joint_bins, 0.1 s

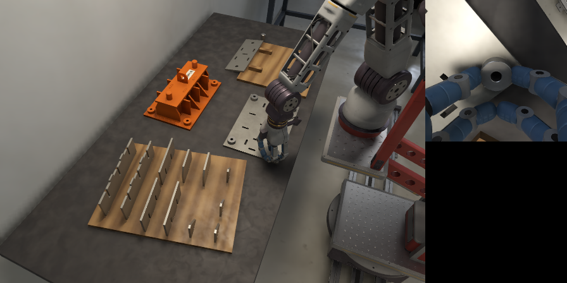R joints -48 20 132 0 28 -91, 556 296 31, 0 0 -100, -77 64 0, 23, tips 19 -19 147, 18 20 147, -18 7 143, -18 -7 142. Torso joints 380. Base. Camera 469 967 840, 27 -60 -75, -92 -40 0

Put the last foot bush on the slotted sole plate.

128 128 128 128 127 128 17 128 128 128 128 128 129 128 128 128 128 128 128 128 128 128 128
